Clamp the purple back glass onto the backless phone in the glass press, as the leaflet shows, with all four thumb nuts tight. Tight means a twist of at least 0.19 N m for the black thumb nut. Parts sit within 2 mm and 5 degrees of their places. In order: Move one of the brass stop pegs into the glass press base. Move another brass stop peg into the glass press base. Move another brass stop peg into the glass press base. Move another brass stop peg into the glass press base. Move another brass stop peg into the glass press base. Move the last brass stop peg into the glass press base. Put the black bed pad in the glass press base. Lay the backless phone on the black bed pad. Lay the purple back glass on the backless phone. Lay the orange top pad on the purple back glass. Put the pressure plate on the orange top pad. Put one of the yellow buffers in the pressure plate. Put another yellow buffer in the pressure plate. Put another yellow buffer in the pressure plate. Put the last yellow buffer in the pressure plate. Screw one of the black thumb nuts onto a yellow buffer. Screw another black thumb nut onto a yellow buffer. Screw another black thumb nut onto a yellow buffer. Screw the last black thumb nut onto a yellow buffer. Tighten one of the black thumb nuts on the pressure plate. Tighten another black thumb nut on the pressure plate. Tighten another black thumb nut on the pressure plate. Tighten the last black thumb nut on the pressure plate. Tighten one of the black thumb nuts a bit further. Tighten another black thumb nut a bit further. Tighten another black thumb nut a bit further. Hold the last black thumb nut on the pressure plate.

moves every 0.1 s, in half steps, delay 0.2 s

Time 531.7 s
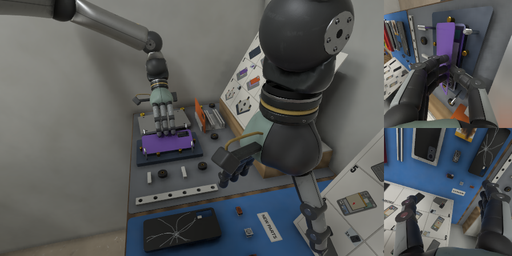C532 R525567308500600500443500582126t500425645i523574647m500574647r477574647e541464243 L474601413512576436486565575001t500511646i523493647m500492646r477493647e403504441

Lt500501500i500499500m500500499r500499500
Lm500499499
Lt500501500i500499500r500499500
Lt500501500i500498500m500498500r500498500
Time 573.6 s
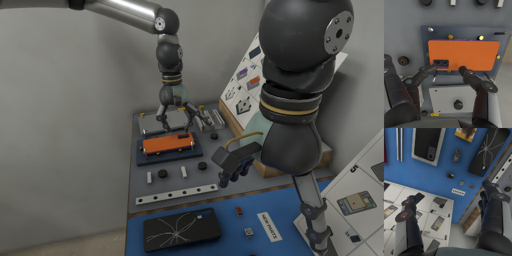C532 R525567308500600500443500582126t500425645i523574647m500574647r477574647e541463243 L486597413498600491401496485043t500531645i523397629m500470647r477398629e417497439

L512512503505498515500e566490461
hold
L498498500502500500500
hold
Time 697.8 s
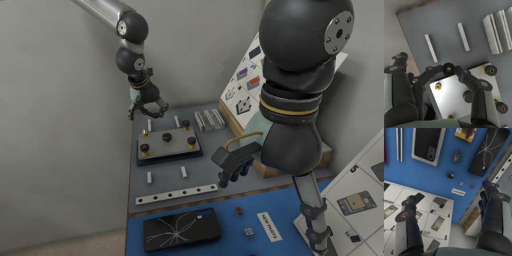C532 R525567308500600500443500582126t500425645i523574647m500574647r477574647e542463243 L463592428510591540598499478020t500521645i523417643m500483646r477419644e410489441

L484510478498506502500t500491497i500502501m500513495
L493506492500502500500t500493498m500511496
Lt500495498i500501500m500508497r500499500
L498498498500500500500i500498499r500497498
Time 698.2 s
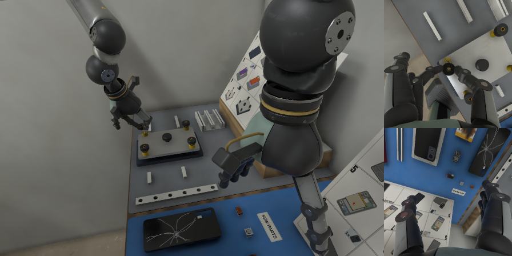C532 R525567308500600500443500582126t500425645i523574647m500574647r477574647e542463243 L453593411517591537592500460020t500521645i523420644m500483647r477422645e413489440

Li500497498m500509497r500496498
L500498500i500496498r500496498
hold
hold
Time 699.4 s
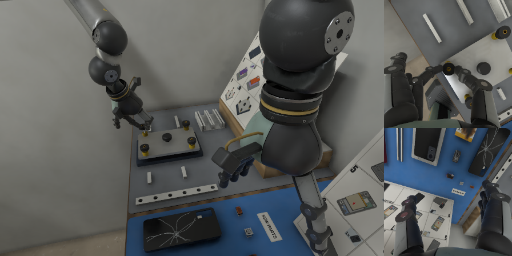C532 R525567308500600500443500582126t500425645i523574647m500574647r477574647e542463243 L454594414517591537591500459021t500522645i523416642m500483647r477416642e411490441

L501508504
L500508502
L498508500
L498510498
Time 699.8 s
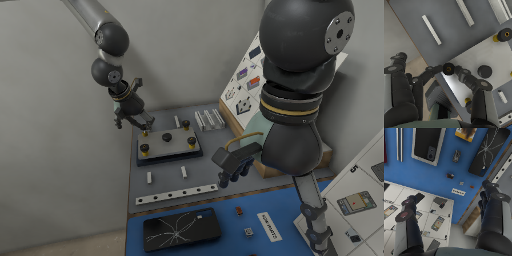C532 R525567308500600500443500582126t500425645i523574647m500574647r477574647e542463243 L455596415517591537591500459021t500522645i523416642m500483647r477416642e409491441

L498508498
L498502500
L498498500t500493498i500501500m500510497r500501500
Li500503501m500511496r500503502
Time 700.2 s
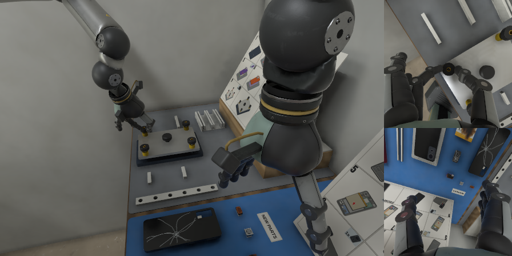C532 R525567308500600500443500582126t500425645i523574647m500574647r477574647e542463243 L454597415517591537591500459021t500522645i523416642m500483647r477416642e409492441

Li500504502r500504502
Li500504502r500504502
Lr500504502
hold
Lt500494498m500508497
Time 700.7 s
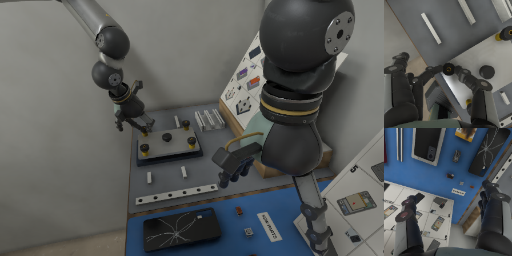C532 R525567308500600500443500582126t500425645i523574647m500574647r477574647e542463243 L454597415517591537591500459020t500522645i523420644m500483646r477420644e409492441

Lt500498499m500503499r500499500
Lt500501500i500499500m500499500r500498499
hold
Lt500501500m500499500
Lt500501500m500499500
Lt500503500m500497500
Lt500507500i500493496m500493500r500493496
Lt500507500i500487492m500492500r500486492
Lt500504500i500483489r500486492
Lt500501499i500487491r500487491
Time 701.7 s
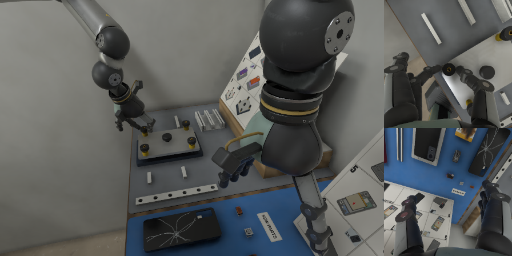C532 R525567308500600500443500582126t500425645i523574647m500574647r477574647e542463243 L454597415517591537591500459031t500527646i523417643m500478647r477417643e409492441

Li500490492r500490492
Li500494495r500492494
Li500495496
Lr500497498
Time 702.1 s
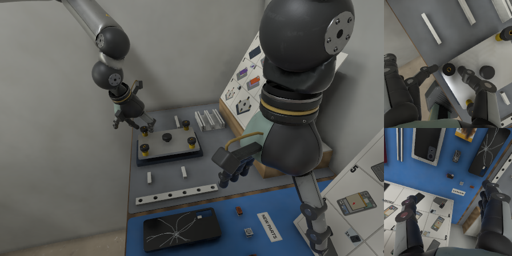C532 R525567308500600500443500582126t500425645i523574647m500574647r477574647e542463243 L454597415517591537591500459038t500529645i523401632m500473647r477402633e409492441

L498494500
L498488500
L500480498
L500478498500494500500
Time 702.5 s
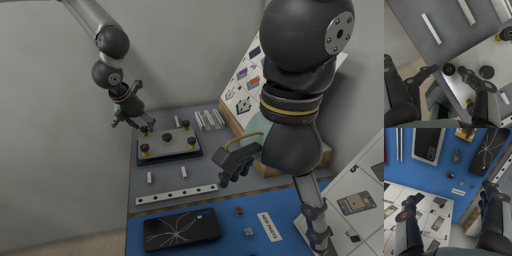C532 R525567308500600500443500582126t500425645i523574647m500574647r477574647e542463243 L454597415517591537591500459038t500529645i523397629m500473647r477398629e409492441

L500480498496468499500e536480494
L500482498492438498500e569460483
L502484498492420498500e579446475
L504486501492414498500e558456478
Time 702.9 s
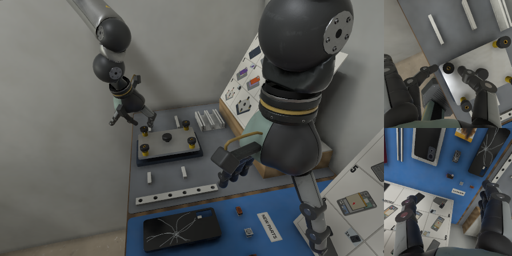C532 R525567308500600500443500582126t500425645i523574647m500574647r477574647e542463243 L454593415511592537597498475038t500529645i523397629m500473647r477398630e412489440

L502486500490410498500e537462482
L502486500490412498500e514476493
L502486502490414498500e498494500
L501486504490412498500e485502505
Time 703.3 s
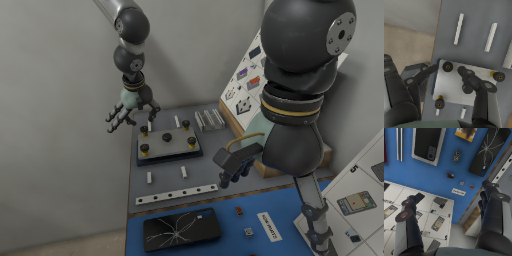C532 R526567308500600500443500582126t500425645i523574647m500574647r477574647e542463243 L455590415489594531592497540038t500529645i523397629m500473647r477398630e424479436

L499486504493412494500e478504505
L500486502497412493500e478488505
L500488500500414492500e476488507
L500488500500412490500e467500509
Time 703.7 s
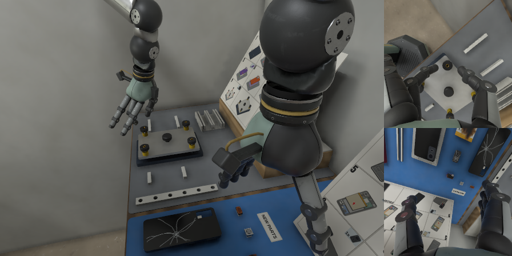C532 R526567308500600500443500582126t500425645i523574647m500574647r477574647e541464243 L455587416477596514548499588038t500529645i523397629m500473647r477398630e420478437

L498488502500412490500e452508514
L497486503500412490500e446510513
L496486501500412490500e446512511
L496488499502414490500
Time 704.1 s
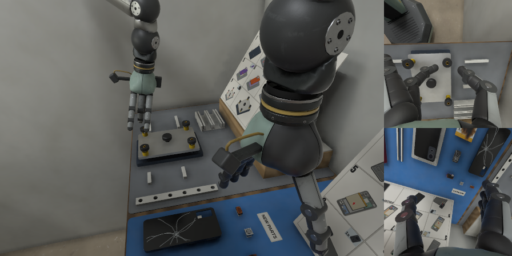C532 R525567308500600500443500582126t500425645i523574647m500574647r477574647e542463243 L456585416479598501491497600038t500529645i523397629m500473647r477398630e413477439

L498488500504414493500
L498486500505412495500
L498486500509412498500e471506502
L498488498509412498500e482500498
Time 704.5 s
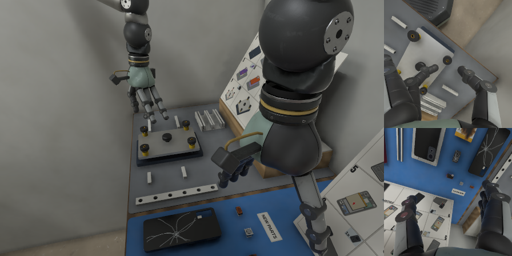C532 R525567308500600500443500582126t500425645i523574647m500574647r477574647e542463243 L455582416490599491425499567038t500529645i523397629m500473647r477398630e400479441

L501488496511412498500
L498488498511412498500
L497488497508412500500
L498486498508416500500
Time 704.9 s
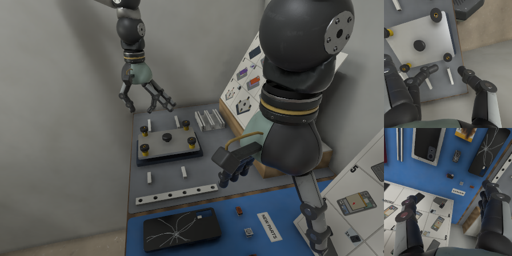C532 R525567308500600500443500582126t500425645i523574647m500574647r477574647e542463243 L456580416497600494400497506038t500529645i523397629m500473647r477398630e394480442

L500488498508430500500e506494499
L498494498506450499500
L498496498502474498500
hold
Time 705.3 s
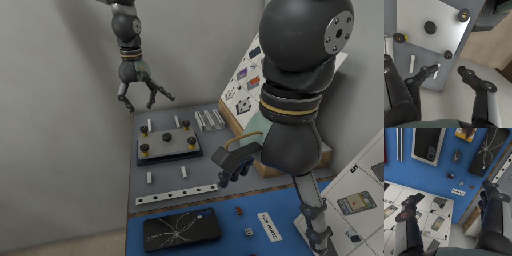C532 R525567308500600500443500582126t500425645i523574647m500574647r477574647e542463243 L456577416499600499413499451038t500529645i523397629m500473647r477398630e392481442

hold
hold
Lt500502501i500501501m500498500r500501500
Lt500513504i500508506m500487503r500507505
Lt500526504i500517512m500472503r500516511
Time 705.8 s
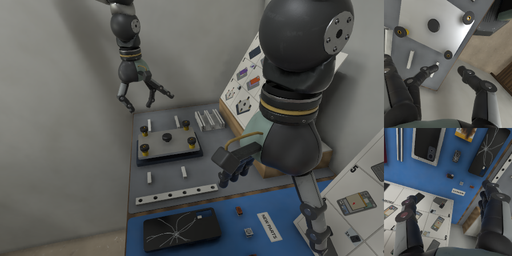C532 R525567308500600500443500582126t500425645i523574647m500574647r477574647e542463243 L455577416500600499417500445038t500529645i523397629m500473647r477398630e392481442

Lt500539502i500521514m500459501r500521513
Lt500536498i500522512m500468498r500517509
Lm500479496r500509503
Lt500514496m500490497
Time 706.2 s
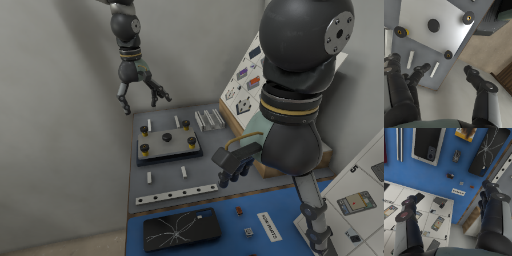C532 R525567308500600500443500582126t500425645i523574647m500574647r477574647e542463243 L456577416500600499417500445082t500549649i523411639m500449651r477415643e392481442

Lr500499498
Lr500499498
L500502498t500499499i500504500m500504500r500504500
L500510498t500495499i500507500m500508500r500508500
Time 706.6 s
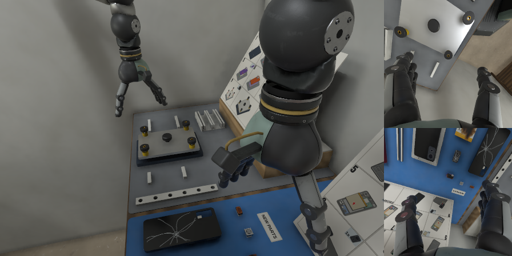C532 R525567308500600500443500582126t500425645i523574647m500574647r477574647e542463243 L456577416500600499417500445126t500573646i523426646m500427647r477426647e392481442

L498516500502498500500t500491499i500510500m500511500r500510500
L496518499t500490500i500510500m500511500r500510500
L497518497t500491500i500511500m500511500r500510500
L498516498t500492500i500511500m500511500r500511500
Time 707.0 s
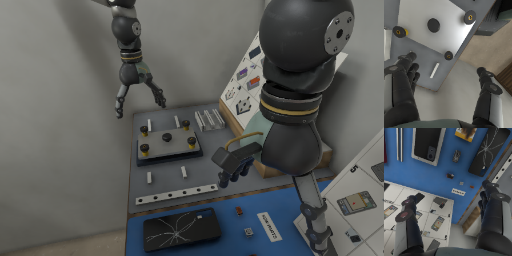C532 R525567308500600500443500582126t500425645i523574647m500574647r477574647e542463243 L456579416500600500417500445120t500571646i523431647m500432647r477431647e393481442

L498516498t500494500i500511500m500511500r500511500
L498516498t500494500i500511500m500511500r500511500
L500518498t500493500i500511500m500511500r500511500
L498516500t500492499i500512500m500511500r500512500
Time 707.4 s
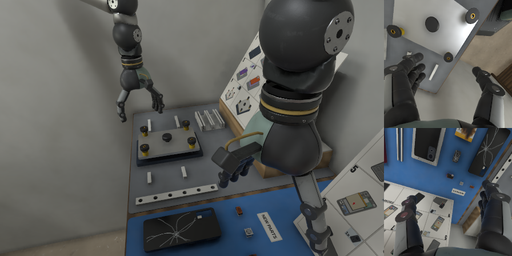C532 R525567308500600500443500582126t500425645i523574647m500574647r477574647e542463243 L455583416499600500417500444095t500560646i523446647m500447647r477446647e394483442

L498516500t500491499i500512500m500511500r500512500
L498516500500498500500t500491499i500512500m500511500r500512500
L498518498t500490500i500512500m500512500r500512500
L498516498t500490500i500511500m500506500r500511500
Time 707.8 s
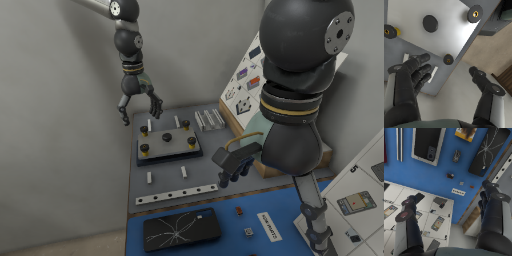C532 R525567308500600500443500582126t500425645i523574647m500574647r477574647e542463243 L455587416499600500417500444077t500553646i523457647m500458647r477457647e395485442

L498512498t500490500i500505500m500506500r500505500
L498508500t500490500i500504500m500504500r500504500
L498504500t500489500
Lt500496500i500501500r500501500
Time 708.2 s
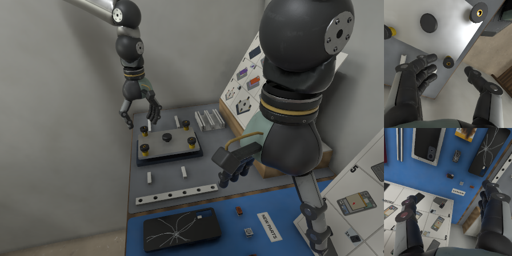C532 R525567308500600500443500582126t500425645i523574647m500574647r477574647e542463243 L455591416499600500417499444057t500543645i523470647m500469647r477470647e396487442

Lt500497499i500503499m500503499r500503499
Lt500499500i500501500m500501500r500501500
Lt500495500
L498506498500492498500
L497518497500478498500t500498500e506504499
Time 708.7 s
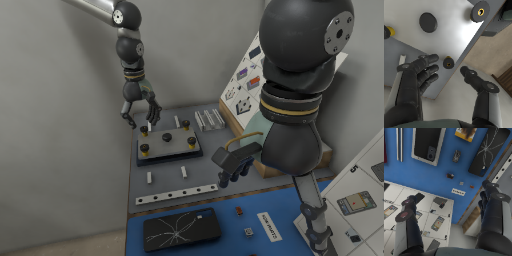C532 R525567308500600500443500582126t500425645i523574647m500574647r477574647e542463243 L455592416499600500417500444043t500534645i523473646m500474647r477473646e396487442

L497524497500468498500t500497499i500503499m500503499r500503499
L500518498500466500500t500499500i500501500m500501500r500502500
L500514498500474500500t500495500i500503500m500503500r500503500
L500510500500488500500m500502500
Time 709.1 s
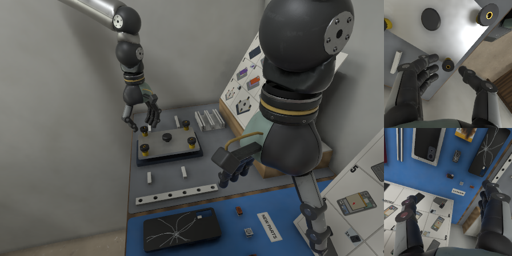C532 R525567308500600500443500582126t500425645i523574647m500574647r477574647e542463243 L455595416500600500426500433039t500531645i523473647m500473647r477473647e396488442

Lt500493500i500505500m500505500r500505500
L498500498t500491500i500505500m500506500r500505500
Lt500495500i500505500r500505500
Lt500495500i500505500m500506500r500505500
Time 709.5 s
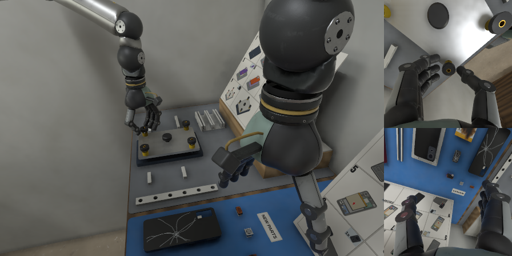C532 R525567308500600500443500582126t500425645i523574647m500574647r477574647e542463243 L455598416500600500435500424032t500526645i523476647m500476647r477476647e397490442

Lt500501500i500505500m500505500r500505500
Lt500497499i500501499m500502499r500501499
Lt500493498i500501499m500503498r500501499
Lt500489497i500502499m500504498r500502499
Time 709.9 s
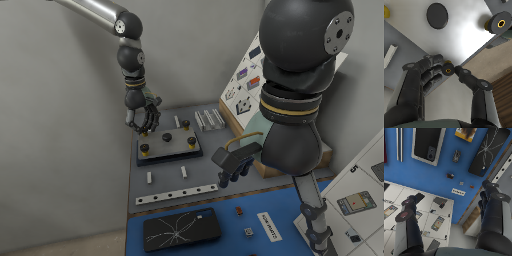C532 R525567308500600500443500582126t500425645i523574647m500574647r477574647e542463243 L455598416500600500435500424023t500522645i523483647m500481647r477483647e397490442

L498498498500526500500
L500498498500572498500i500503499m500506498r500503499
L502498500500606498500t500491497m500508498e506490499
L500498500500618500500
L500498498500620500500i500501500r500501500
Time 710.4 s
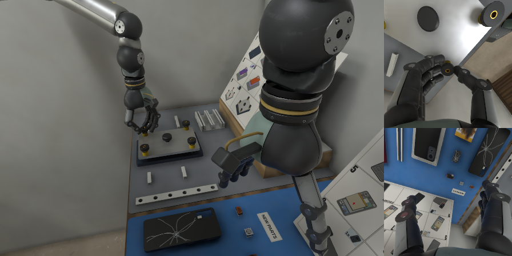C532 R525567308500600500443500582126t500425645i523574647m500574647r477574647e542463243 L455598416500600500418500443021t500519645i523485645m500480647r477485646e397490442

L500498498500620500500
L500498498500618498500
L501498496500616498500
L501498496500618500500
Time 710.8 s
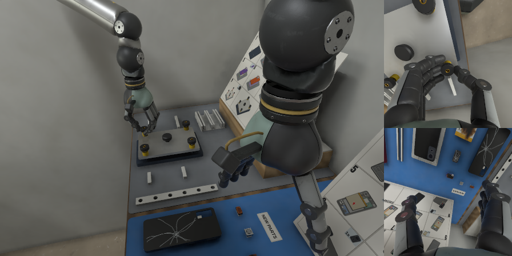C532 R525567308500600500443500582126t500425645i523574647m500574647r477574647e541464243 L455598416500600500401500516021t500519645i523486645m500481647r477486645e397488442

L501498496500618500500e506508499
L499498496500616500500
L499498496500618500500
L499498496500618500500
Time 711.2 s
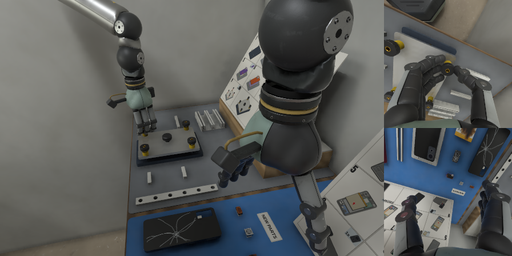C532 R525567308500600500443500582126t500425645i523574647m500574647r477574647e541464243 L455598416500600500460501591020t500519645i523486645m500481647r477487645e397488442

L497498495500620500500
L497498495500618500500e502506500
L495500495500616500500
L495500497500618500500
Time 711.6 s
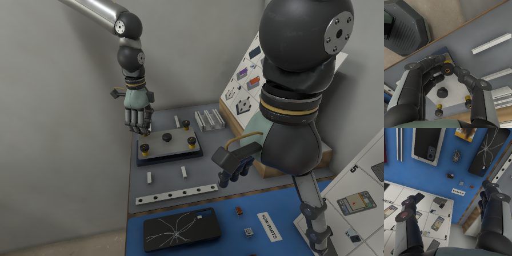C532 R525567308500600500443500582126t500425645i523574647m500574647r477574647e541464243 L455598416500600499546500589021t500519645i523486645m500481647r477487645e398488442

L494498499500616500500
L494498499500618500500e500506500
L494498499500618500500
L496498499502618500500
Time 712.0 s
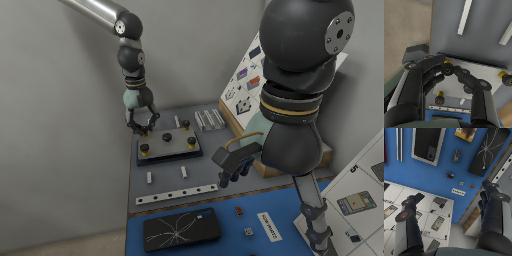C532 R525567308500600500443500582126t500425645i523574647m500574647r477574647e542463243 L455598416500600500598500521021t500519645i523486645m500481647r477487645e398488442

L496500499502618500500
L496500499500618500500e502504500
L498498500500616500500
L498500502500616500500t500496499m500504499
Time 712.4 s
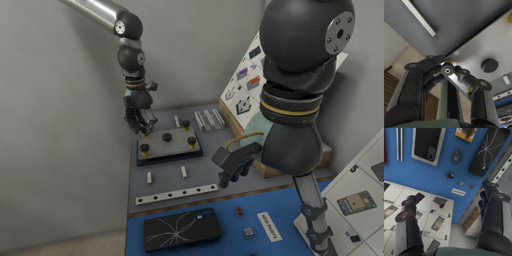C532 R525567308500600500443500582126t500425645i523574647m500574647r477574647e541463243 L455598416500600500578500437021t500519645i523486645m500481647r477487645e398489442

L498500502500618500500t500501500m500501500
L498498502500564500500i500499500m500499500r500499500
L498498502500470500500
Re499500504 L496498499500406500500t500500499i500498500m500498500r500498500e500504500
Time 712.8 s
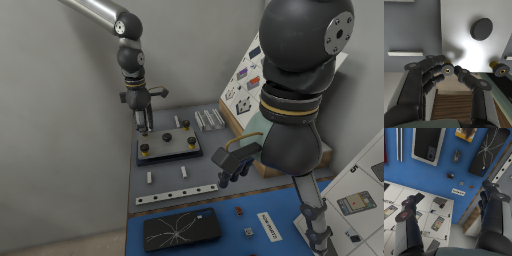C532 R525567308500600500443500582126t500425645i523574647m500574647r477574647e542463243 L455598416500600500501500400021t500520645i523486645m500481647r477487645e398488442

L498498500500386500500t500501500i500498500m500498500r500498500
L500498498500382500500t500504500i500494500m500495500r500494500
L498500498502382500500t500505500i500493501m500497500r500493501
L497500497502384500500i500493501r500493501e502508500
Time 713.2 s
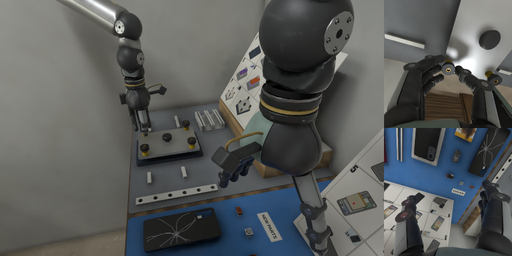C532 R525567308500600500443500582126t500425645i523574647m500574647r477574647e541463243 L455598416500600500548500412025t500522645i523485645m500479647r477485645e397489442

L498500498500382500500t500501499i500495501r500495501
L498498498500384500500t500499500
L498498498500382500500t500499500e500508500
L498498498500382500500
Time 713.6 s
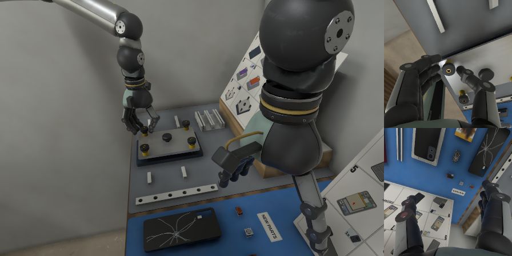C532 R525567308500600500443500582126t500425645i523574647m500574647r477574647e542463244 L455598416499600500596501471032t500526645i523479646m500476647r477479646e396492442

L498498498500384500500m500500499
L498500498500382500500
L498500498500382500500e500504500
L500498498500382500500
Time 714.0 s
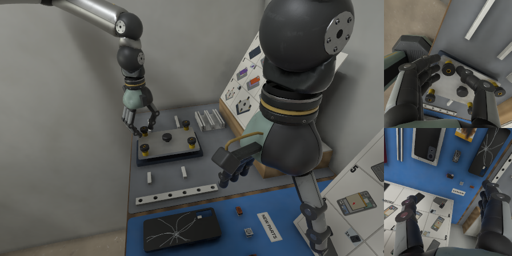C532 R525567308500600500443500582126t500425645i523574647m500574647r477574647e541463243 L455598416500600499576501565031t500526645i523477646m500476647r477477646e395494442

L500496498500382500500
L500498498500384500500
L500498498500382500500e504504499
L500500500500382500500
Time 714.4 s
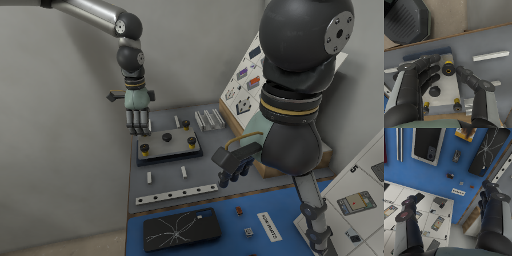C532 R525567308500600500443500582126t500425645i523574647m500574647r477574647e542463243 L455598415500600499498501600031t500526645i523477646m500476646r477477646e394495442

L500498498500382500500
L498500498500384500500
L498498500500384500500
L498498500500382500500e504504499
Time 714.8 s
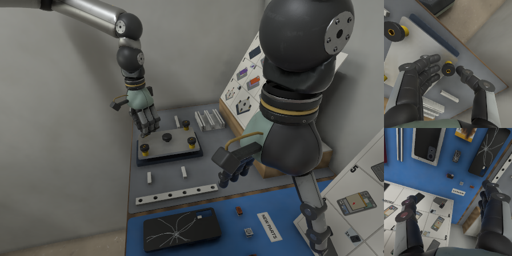C532 R525567308500600500443500582126t500425645i523574647m500574647r477574647e542463243 L455598415501600500421501561031t500526645i523477646m500476646r477477646e393497442

L498498500500384500500
L500498500500384500500t500497500i500503500m500503500r500503500
L498498500500380500500t500495500i500504500m500504500r500504500
L498498500500410500500e502500500
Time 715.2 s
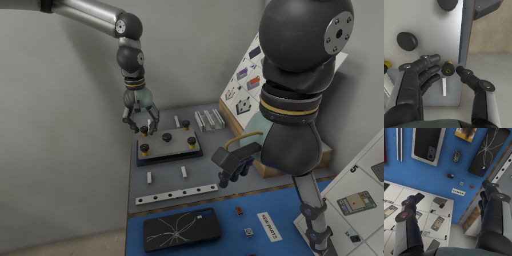C532 R525567308500600500443500582126t500425645i523574647m500574647r477574647e542463243 L455598416501600500402501479031t500526645i523477646m500476646r477477646e393499442

L498498498500456500500t500495500i500504500m500504500r500504500
L500498498t500495500i500504500m500504500r500504500
Lt500501500i500504500m500504500r500504500
L500498498500500500500t500498499i500499500m500501500r500499500
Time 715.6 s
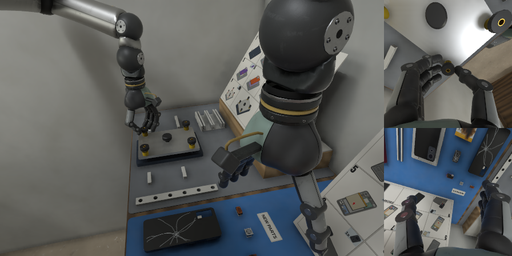C532 R525567308500600500443500582126t500425645i523574647m500574647r477574647e542463243 L455598416500600500435500424024t500521645i523481646m500480646r477481646e393499442

Lt500494498i500500499m500502499r500500499
Lt500490496i500502499m500503498r500501499
L498498500500526500500m500504498r500503499
L500498500500572500500t500491497m500505499
L502496500500606500500m500506499
